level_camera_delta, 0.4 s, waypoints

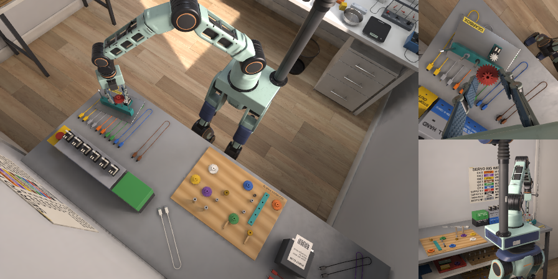R -312 1031 644, 0 100 0, 92 0 39, 50. Base. Camera 1173, 10 91 40, 99 -11 0

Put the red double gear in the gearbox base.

R500547500500500500494 B500500500
